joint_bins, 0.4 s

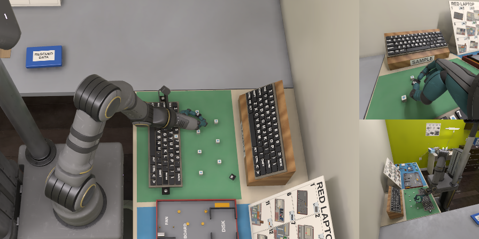R joints -59 31 -6 130 59 -43 44, 413 284 54, 46 57 -68, 78 -62 0, 5, tips 15 26 90, 15 50 91, 6 37 57. Torso joints 530. Base. Camera 274 -389 1443, 5 43 -90, 100 -4 4

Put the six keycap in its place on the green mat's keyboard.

119 132 137 113 208 109 93 7 128 128 128 128 128 128 128 128 128 128 128 128 128
